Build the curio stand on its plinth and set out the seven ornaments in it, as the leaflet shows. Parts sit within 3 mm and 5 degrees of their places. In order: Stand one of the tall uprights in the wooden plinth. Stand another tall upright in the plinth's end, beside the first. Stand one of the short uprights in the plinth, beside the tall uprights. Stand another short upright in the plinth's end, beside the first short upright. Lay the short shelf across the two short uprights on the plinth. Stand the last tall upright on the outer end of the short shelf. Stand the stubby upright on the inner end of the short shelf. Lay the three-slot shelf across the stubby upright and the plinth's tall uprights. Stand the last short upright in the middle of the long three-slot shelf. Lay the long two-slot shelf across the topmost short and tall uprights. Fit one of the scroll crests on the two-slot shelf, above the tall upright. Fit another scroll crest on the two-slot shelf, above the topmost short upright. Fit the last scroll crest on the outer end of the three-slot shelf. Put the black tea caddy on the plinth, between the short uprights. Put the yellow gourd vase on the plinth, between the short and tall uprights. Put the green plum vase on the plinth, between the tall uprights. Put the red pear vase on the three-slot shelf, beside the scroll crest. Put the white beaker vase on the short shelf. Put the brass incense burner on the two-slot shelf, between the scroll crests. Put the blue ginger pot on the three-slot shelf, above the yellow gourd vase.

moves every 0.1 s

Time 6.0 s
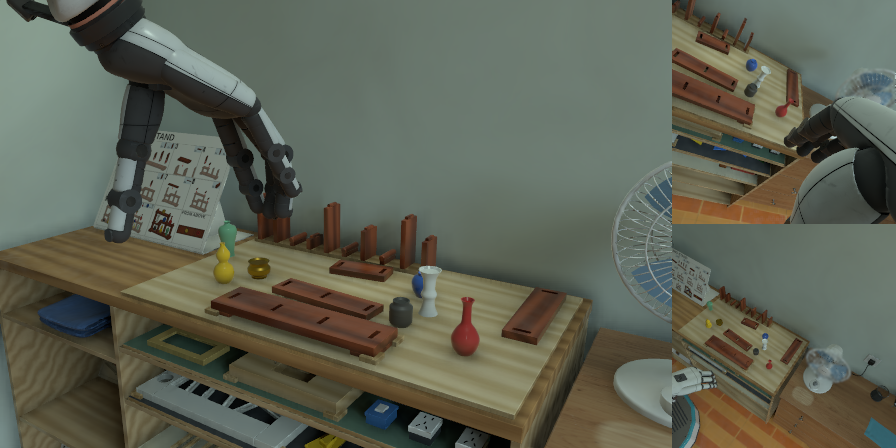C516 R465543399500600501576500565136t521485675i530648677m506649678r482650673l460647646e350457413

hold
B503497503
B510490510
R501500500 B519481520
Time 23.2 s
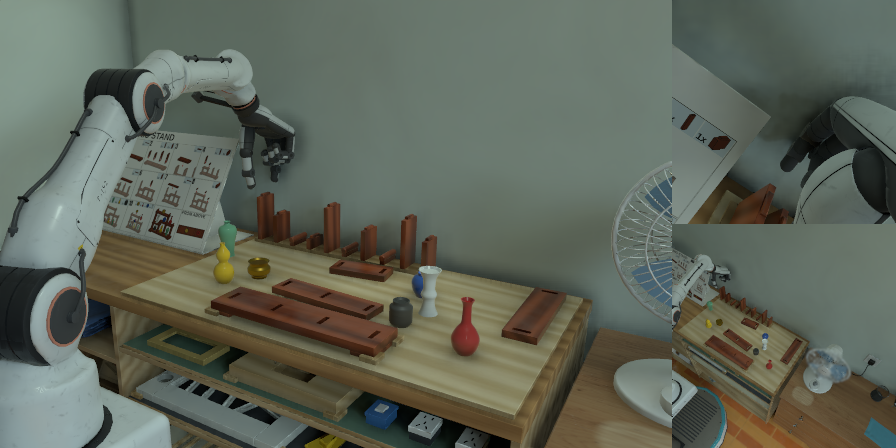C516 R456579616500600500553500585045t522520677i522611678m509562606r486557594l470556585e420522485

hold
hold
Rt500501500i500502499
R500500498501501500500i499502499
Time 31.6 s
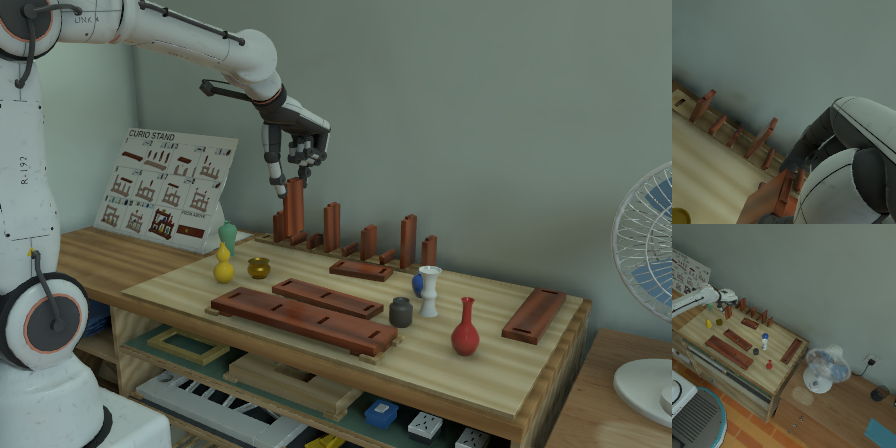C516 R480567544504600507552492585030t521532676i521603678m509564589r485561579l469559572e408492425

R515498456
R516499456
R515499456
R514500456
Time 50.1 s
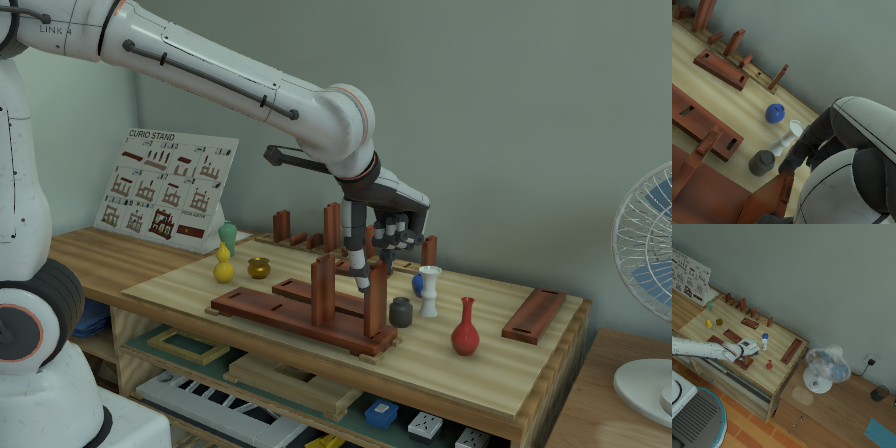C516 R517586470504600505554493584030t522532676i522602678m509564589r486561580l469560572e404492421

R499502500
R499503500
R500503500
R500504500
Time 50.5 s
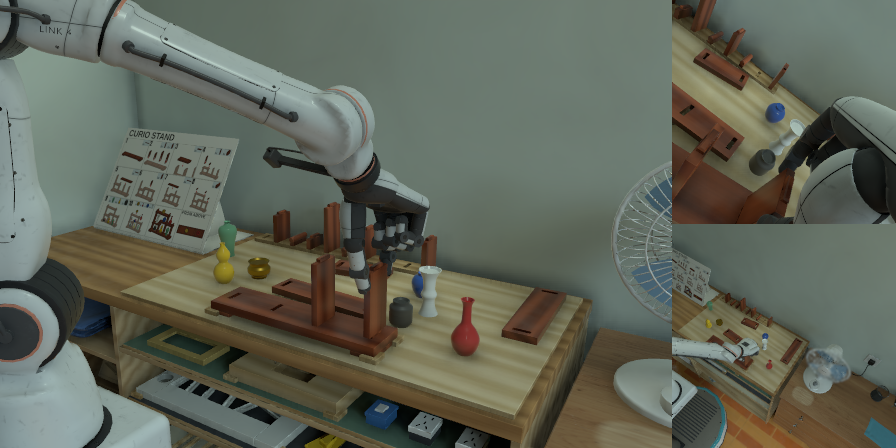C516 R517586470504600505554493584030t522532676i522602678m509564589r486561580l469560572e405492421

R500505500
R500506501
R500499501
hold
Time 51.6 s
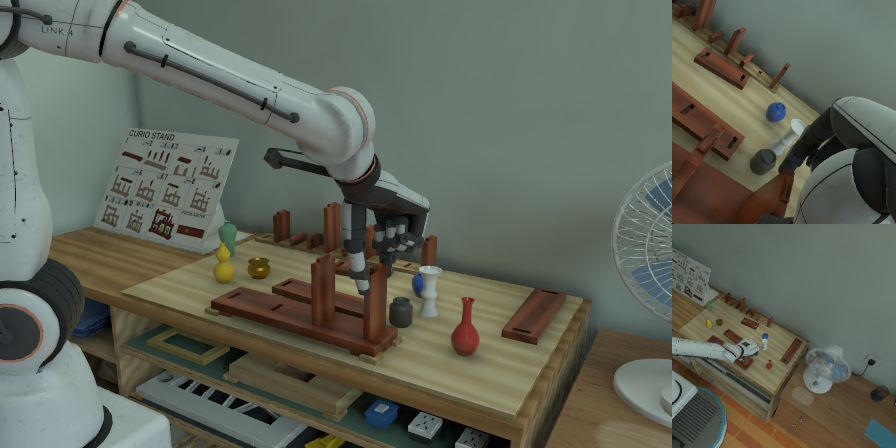C516 R517587470504600505554494584030t522532676i522602678m509564589r486561580l469560572e405492421

R499502500
R499502500
R500502500
R500502499
R500503499
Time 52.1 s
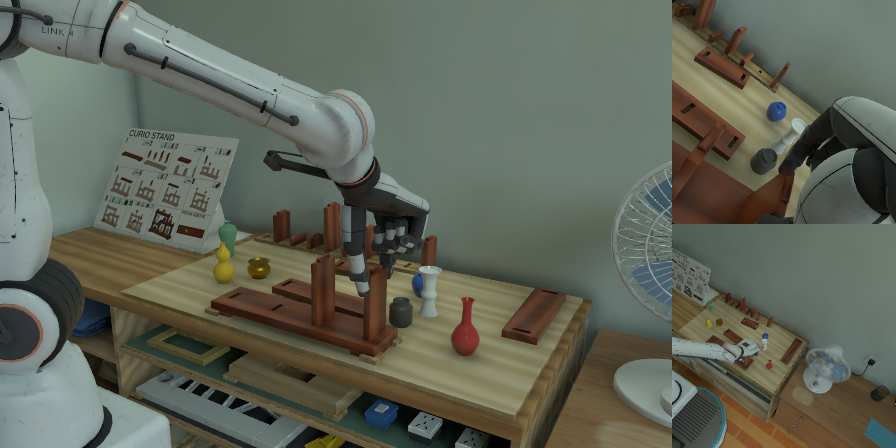C516 R517588470504600505554493584030t522532676i522602678m509564589r486561580l469560572e405492421

hold
R500504500
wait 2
R499502500
R499501499t503525494i503475494
Rt501508499i501491499
Rt500499500i500501500
R499501500t500499500i500501500
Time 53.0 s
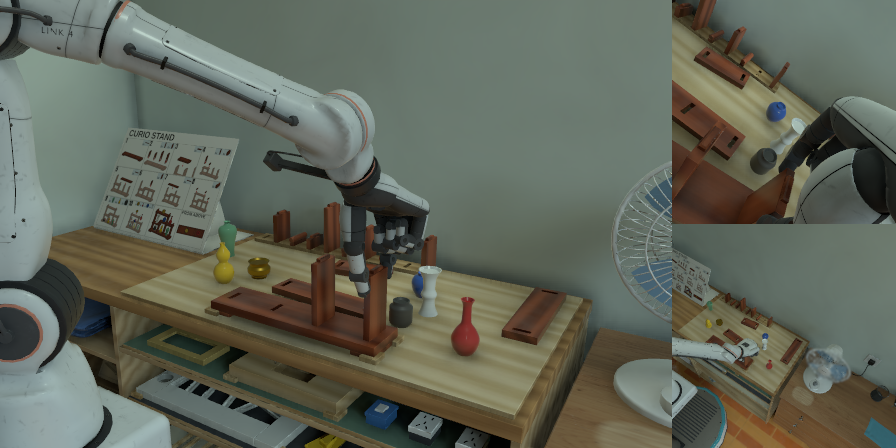C516 R517588470504600505554493584031t522531676i522604678m509564589r486561580l469560572e405492421

Rt500498500i500501500
Rt500498500i500501500
Rt500493500i500505500m500499502r500499502l500499502
Rt500493500i500507500m500499508r500496504
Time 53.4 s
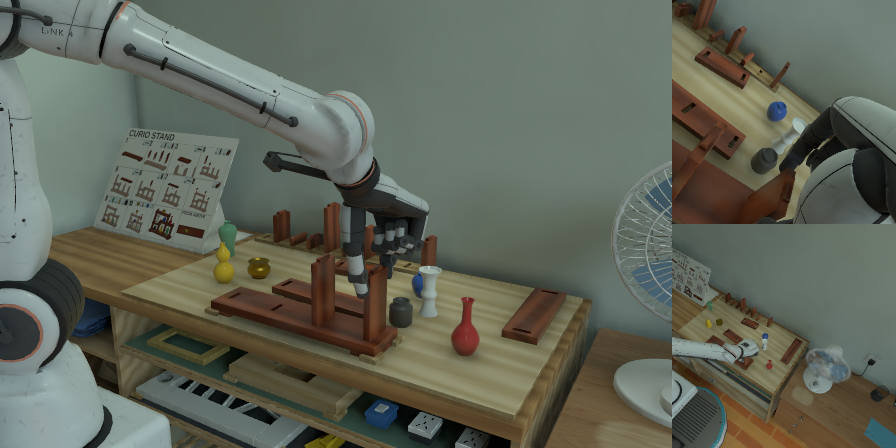C516 R517588470504600505554493584036t522527676i522606678m509563590r486560580l469559572e405492421

Ri500505500m500499508r500498508l501497507
Ri500501500m500500509r500499506l500498504
R500499500m500500508r500499504l501498508
Rm500500507r500500503
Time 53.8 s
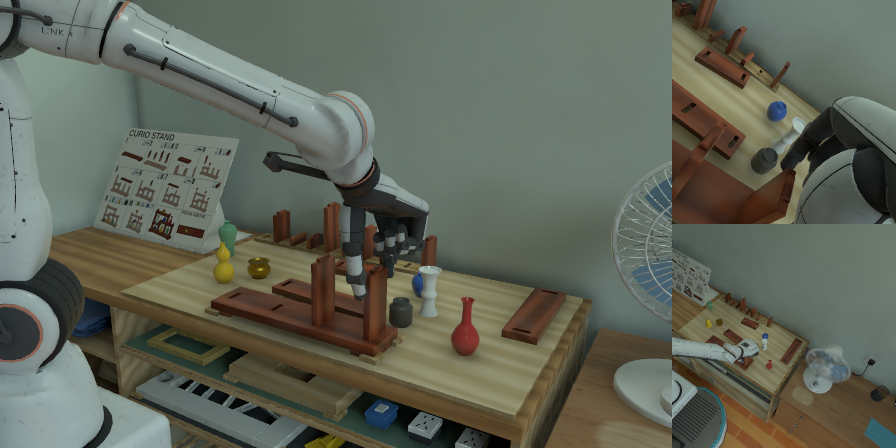C516 R517588470504600505554493584043t522522676i522611678m509562601r486557588l469556579e405492421

Rt499500500r500500503l501499505
Rr500500503
Rr500500503l500500502
R500499500r499500503l500500501
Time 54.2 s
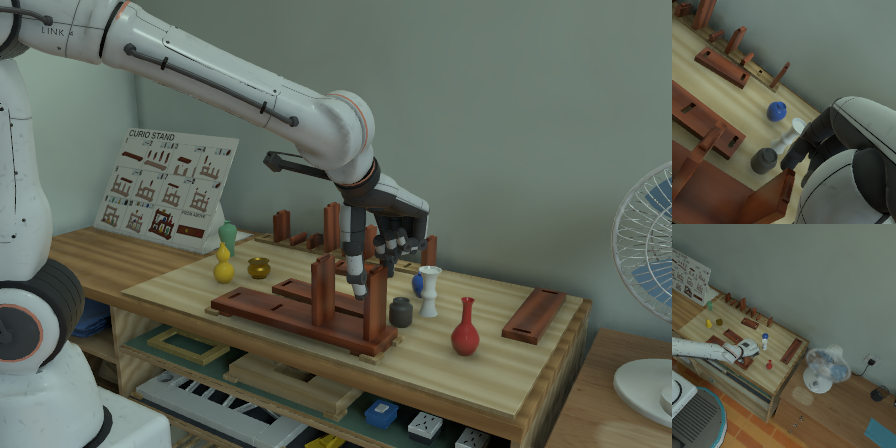C516 R517588470504600505554493584043t521522676i522611678m509562605r486557592l470555584e405492421

R500494500
R500488500
R499479500
R500472500
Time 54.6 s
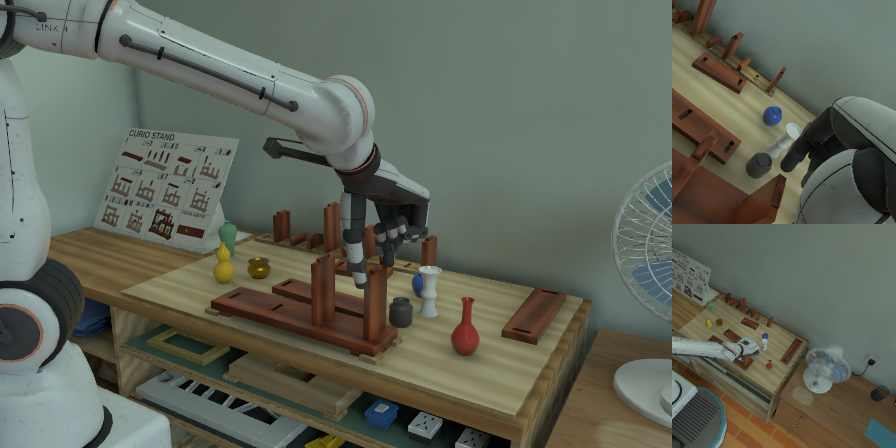C516 R517581470504600505554493584043t521522676i522611678m509562605r485557593l470555585e403492421

R503472506
R507478515
R511490527
R514500535
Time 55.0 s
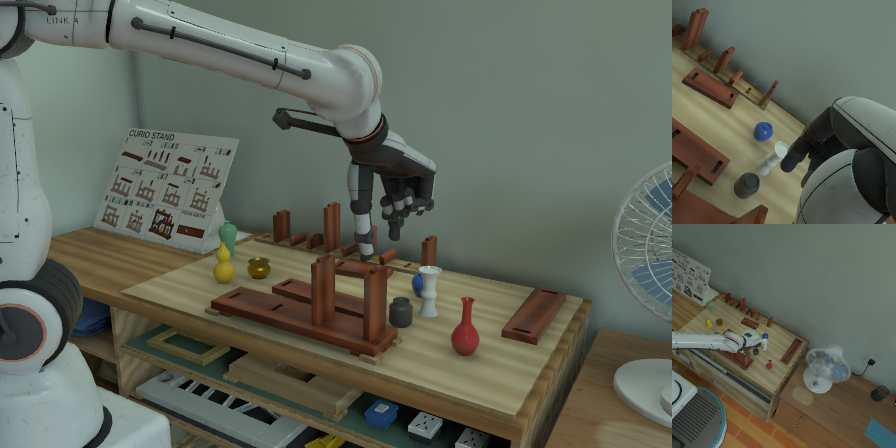C516 R521574478504600505554494584043t521522676i522610678m509562605r485557593l470555585e405492421

R515505538
R516506540
R515506540
R515506542
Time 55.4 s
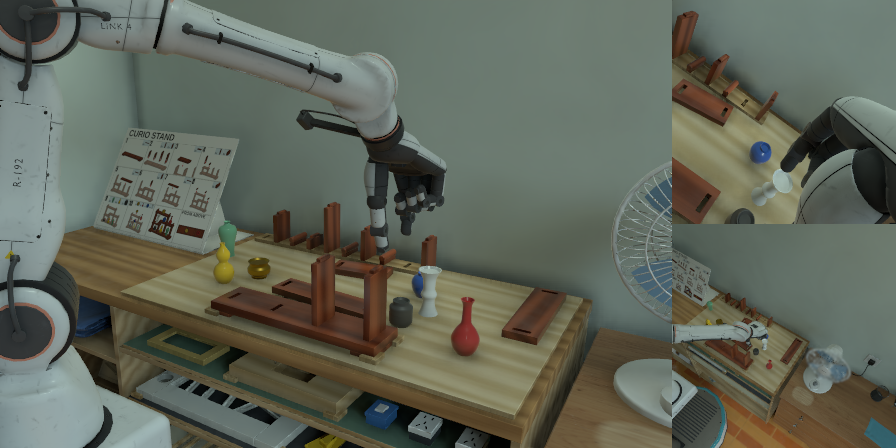C516 R528577496503600504554495584043t521522676i522610678m509562605r485557593l470555585e417493425

R515505542
R515505540
R515505539502500499500
R514505539
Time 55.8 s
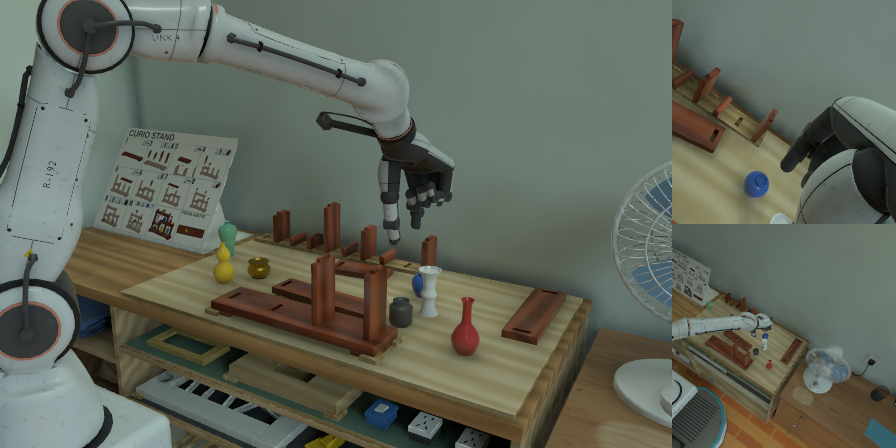C516 R534579513503600504554495584043t521522676i522611678m509562605r485557593l470555585e428496432

R516505540
R517505540
R517506540
R516506540
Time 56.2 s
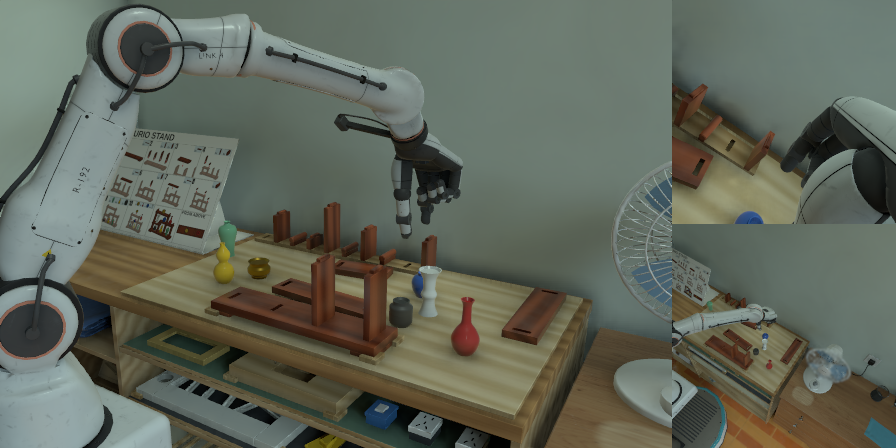C516 R542582531503600505553495584043t521522676i522611678m509562605r485557593l470555585e439502442

R515506540502499499500
R514506540
R515506540
R514506537
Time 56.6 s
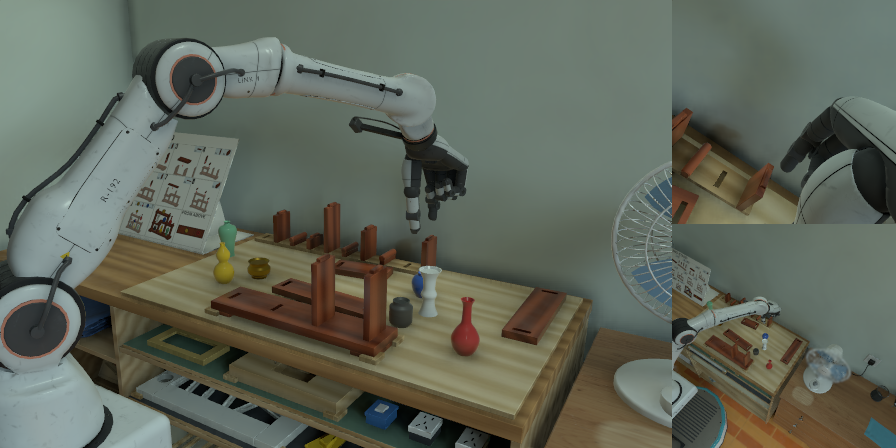C516 R548585549502600505553495585043t521522676i522611678m509562605r485557593l470555585e449511453

R511510525
R506514515
R503514506
R501511501
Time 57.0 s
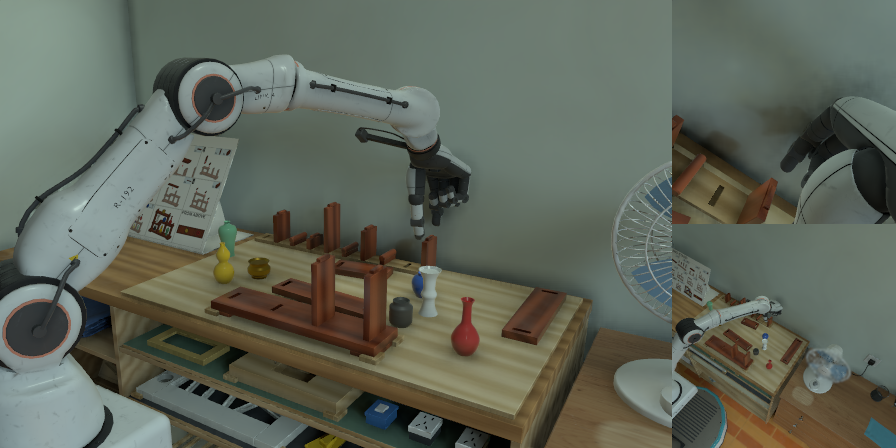C516 R551591555503600505553494585043t521522676i522611678m509562605r485557593l470555585e454517458

R500505499
R500501499
hold
hold
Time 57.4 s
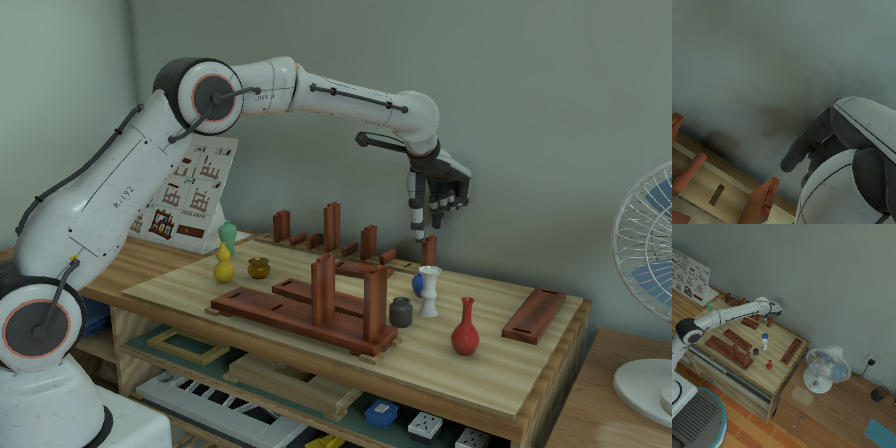C516 R551592555503600506553493585043t521522676i522610678m509562605r485557593l470555585e454517458

hold
hold
R499498499
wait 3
R500501500
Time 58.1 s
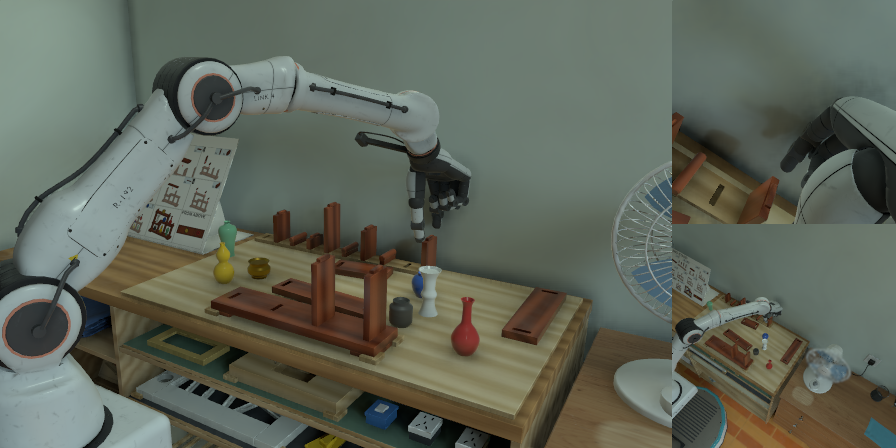C516 R551592555503600506553493585043t521522676i522610678m509562605r485557593l470555585e454517458

R500503501t500501500
R501506502
R502508502
R501510501
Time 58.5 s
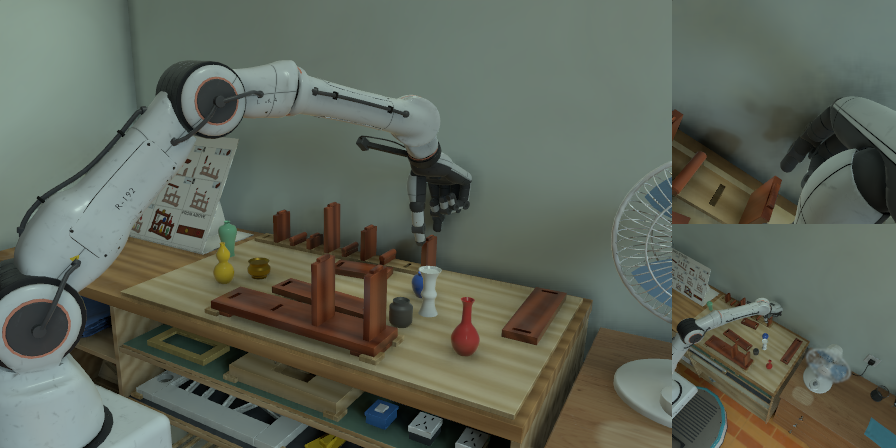C516 R552595556503600506553493585042t521523676i522610678m509562605r485557593l470555585e455518459

R500510500
R500510500
R500510499
R499508499
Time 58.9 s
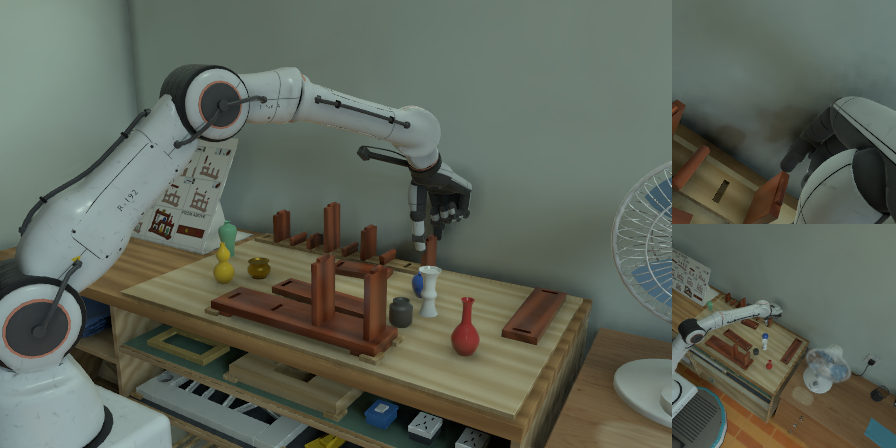C516 R552600556503600506553493585042t521523676i522611678m509562605r485557593l470555585e456520460

R499504500
R499501500
hold
hold
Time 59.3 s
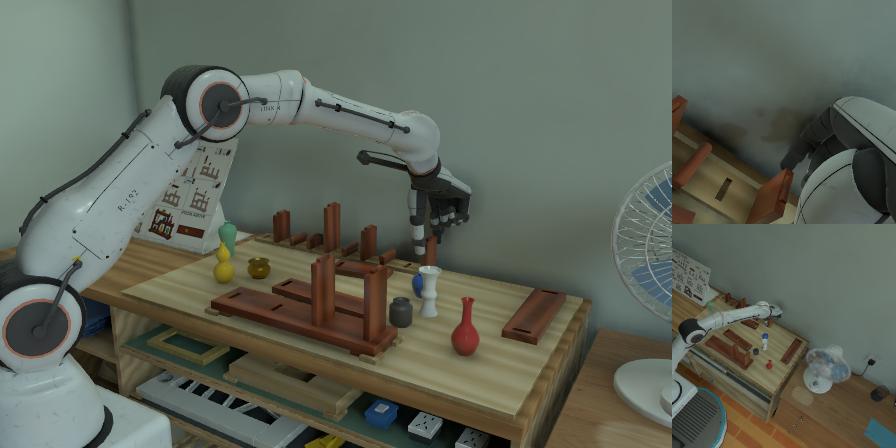C516 R552601556503600506553493585042t521523676i522611678m509562605r485557593l470555585e456520460

hold
Rt500505500i500495500
hold
Rt500505500i500495500
Rt500504500i500495500
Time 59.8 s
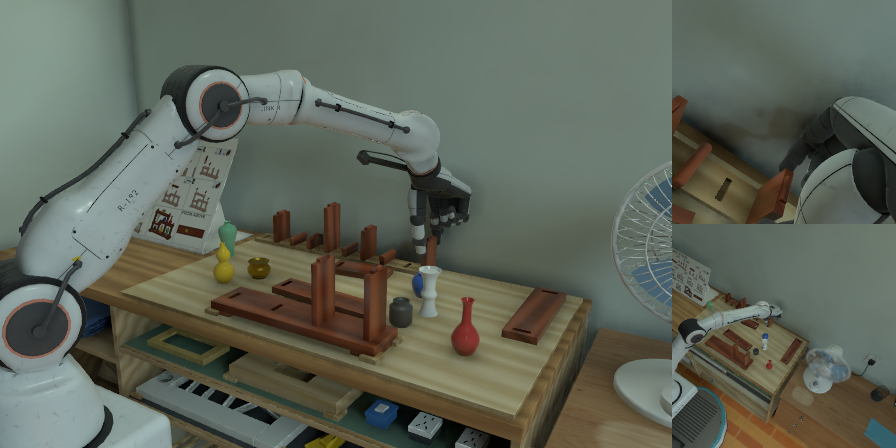C516 R552601556503600506553493585035t521528676i522605678m509562605r485557593l470555585e456520460

Rt500504500
Rt500504500i500495500
Rt500505499i500494499
Rt502518497i502482496m500500496r500500497l501501497
Rt503530493i504471492r500500496l501501496
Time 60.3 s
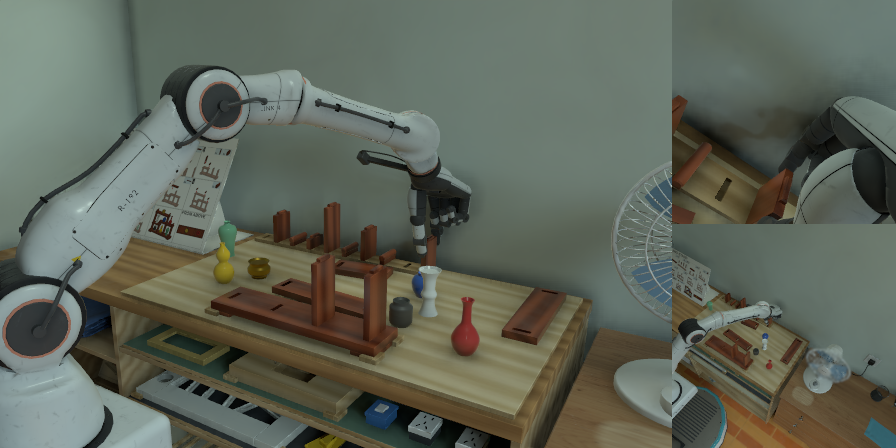C516 R552601556503600506553493585030t521530676i522602678m509562603r486557592l470556583e456520460

Rt503533491i504468491m500500495r500500496
Rt503534491i504468491m500500495r500500496l501501496
Rr500501496
Rm500500496r500501496l501501497
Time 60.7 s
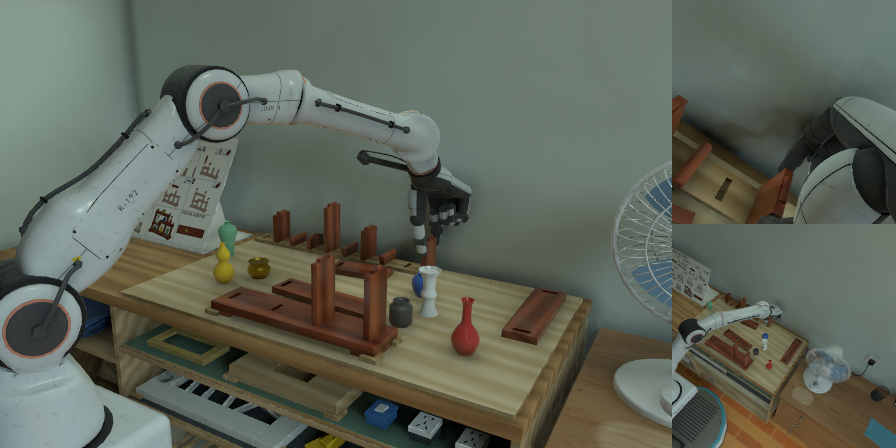C516 R552601556503600506553493585029t522531676i522602678m509562597r486558587l470557578e456520460

Rm500500496r500501496l500501497
hold
R499497500m500500496r500501496l500501497
R499492500m500500496r500501496l500501497
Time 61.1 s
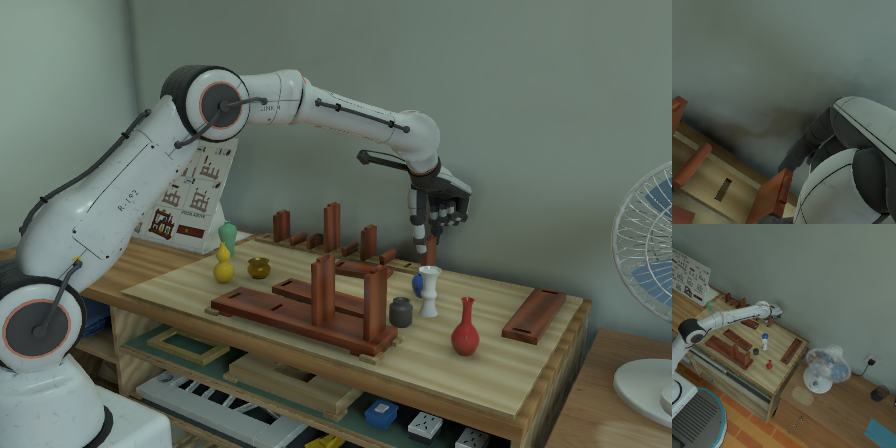C516 R552601556503600506553493585029t522531676i522602678m509562592r486558582l470559575e456520460

R498485499
R498479498m500502498r500502498l500501498
R497473496
R497468495
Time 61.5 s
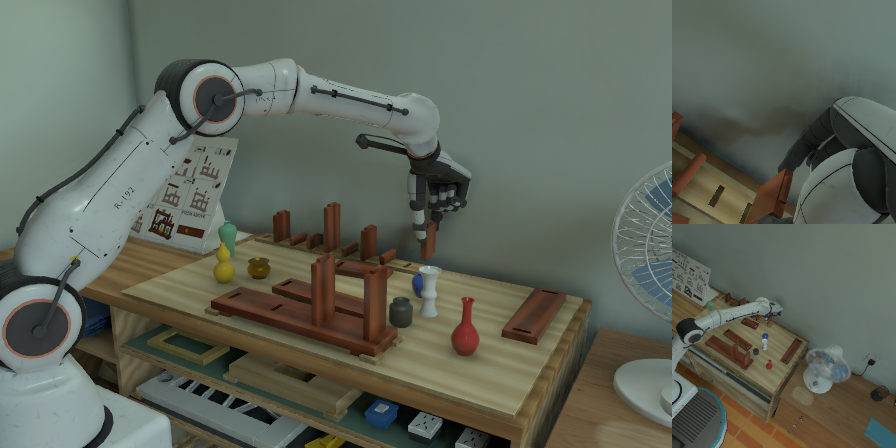C516 R551591555504600506553493585030t522531676i522602678m509564589r486560580l469560572e454518459

R492467493
R484472490
R475482486
R467490482
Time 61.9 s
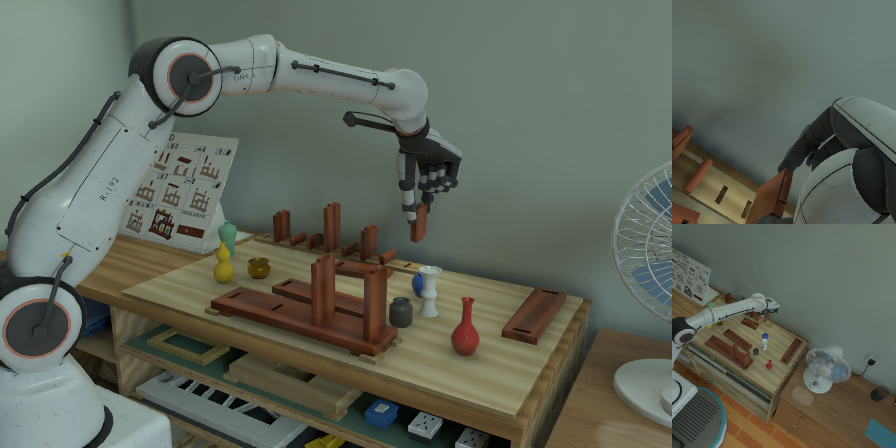C516 R543581550504600507553492585030t521531676i522602678m509564589r486560580l469560572e448511454

R462496479
R460498478
R461499479
R460499480
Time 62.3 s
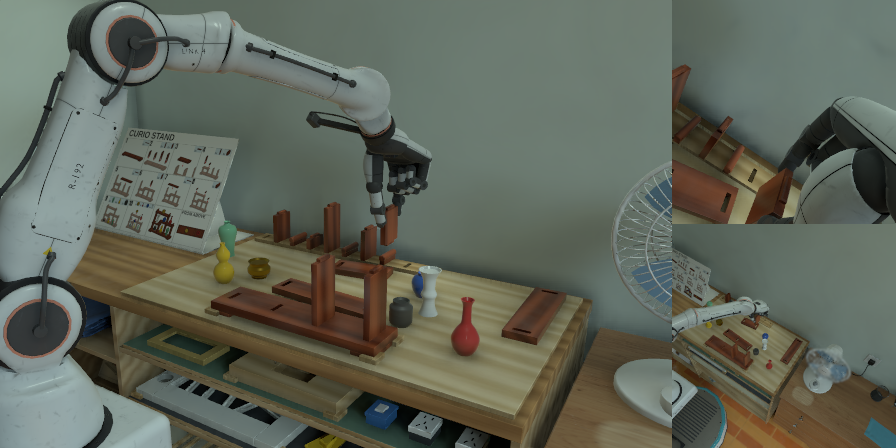C516 R527581541505600507553491584030t521531676i522602678m509564589r486560580l469560572e433500444

R460498480499500501500
R460498479
R460499478
R460500478
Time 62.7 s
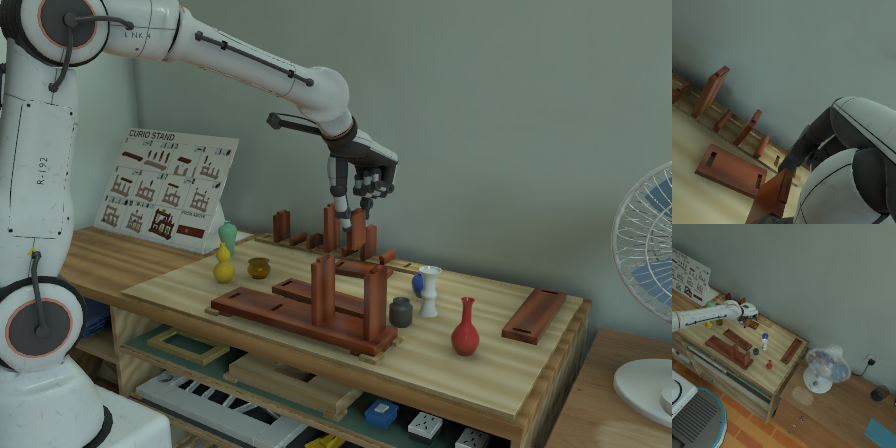C516 R509580532505600507553491584030t522531676i522602678m509564589r486560580l469560572e419494433

R461500479
R462500479
R465500477
R469500473
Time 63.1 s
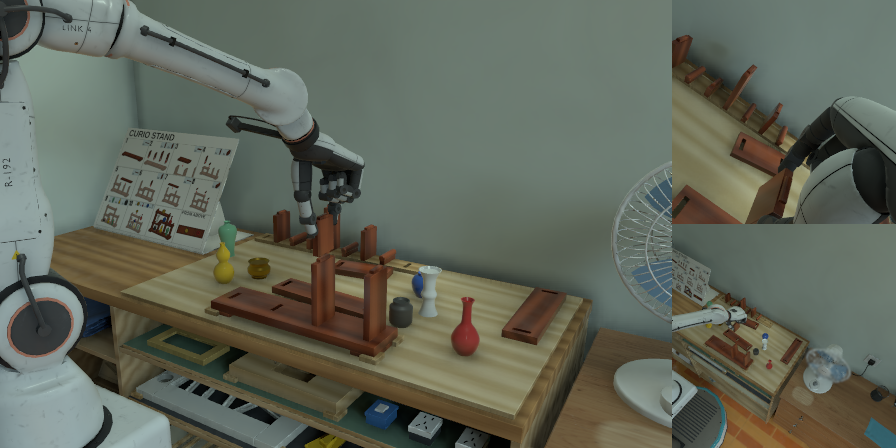C516 R494581522505600507553491584030t522531676i522602678m509564589r486560580l469560572e406492421

R472500468
R475500465
R476501463
R476502463
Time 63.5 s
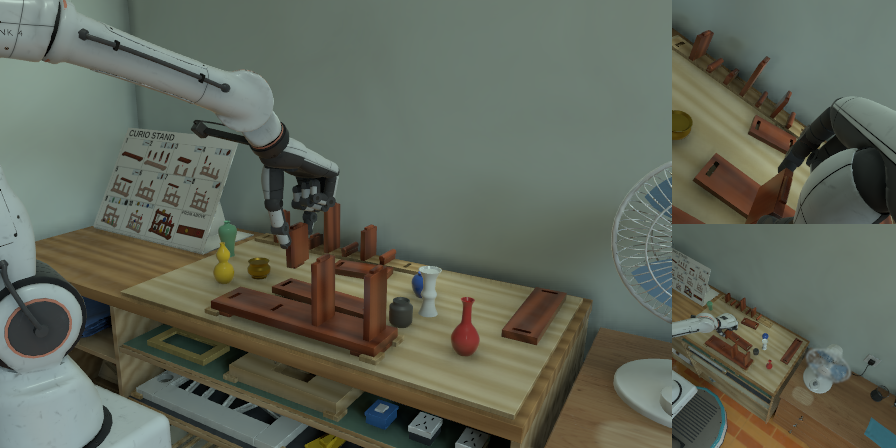C516 R482581507505600507553491584030t521531676i522602678m509564589r486560580l469560572e392494409

R478506466
R482512472
R488519482
R494525491
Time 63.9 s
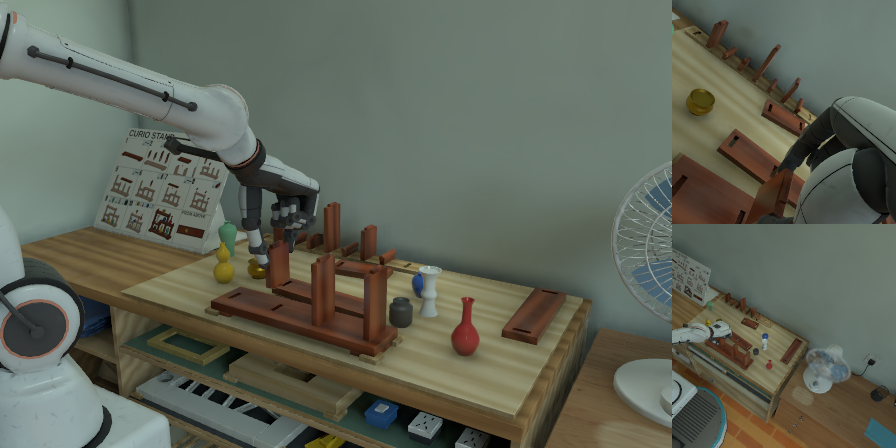C516 R475587497504600507553492584030t521531676i522602678m509564589r486560580l469560572e380498402

R498524497
R500517498
R500509498
hold
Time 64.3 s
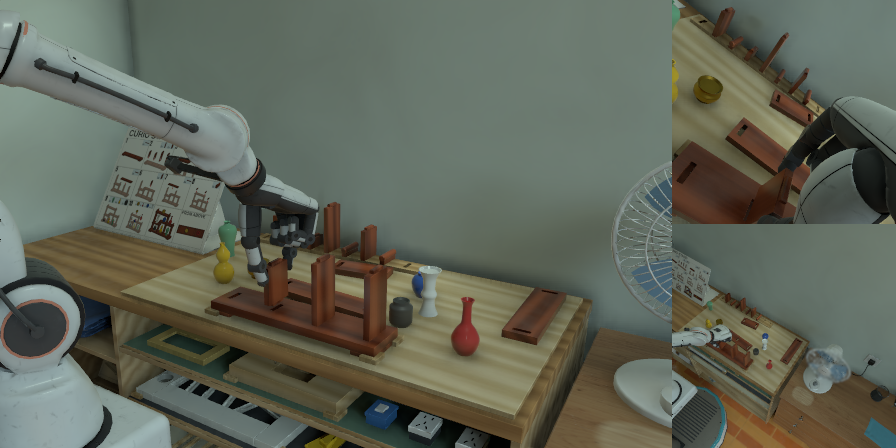C516 R475594496504600506553493585030t521531676i522602678m509564589r486560580l469560572e382497404

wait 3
R500500500
R501500501
Rt504533491i503468491r499501499
hold
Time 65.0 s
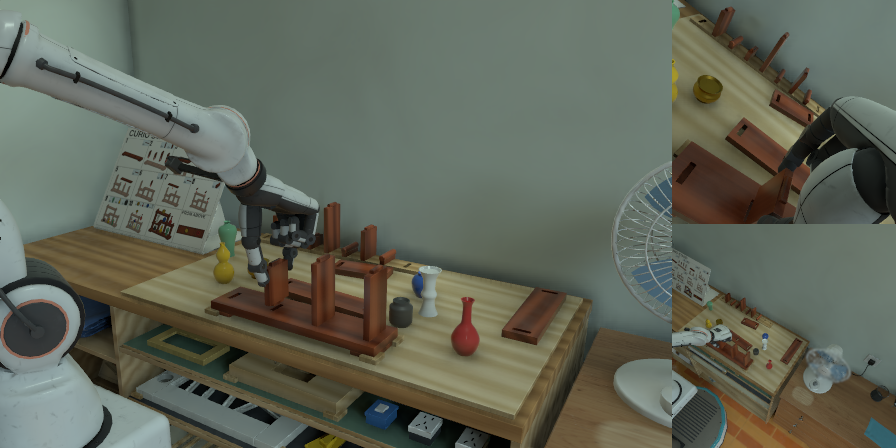C516 R475594496504600506553493585030t522531676i522602678m509564589r486561579l469560572e382497404

hold
R500501500
R500503501499501501500
R500504501
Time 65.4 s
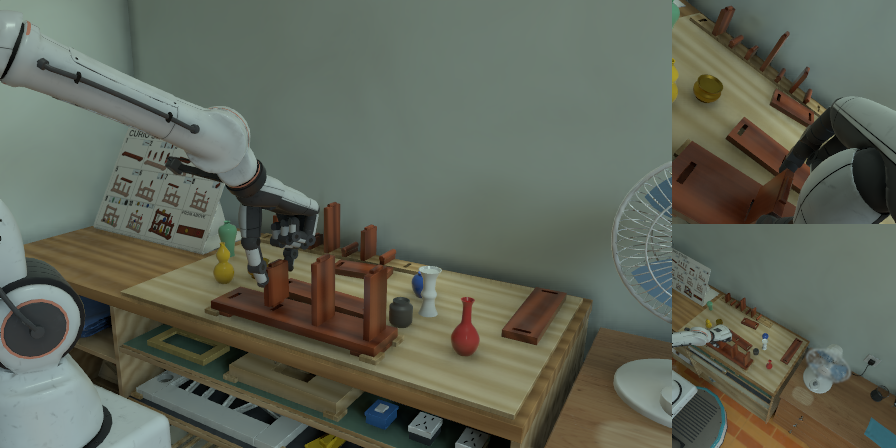C516 R475595496503600506553494584030t523531676i521601677m509564589r486561579l469560572e383497404

R500503500
R500502499
R500502500
R500503500
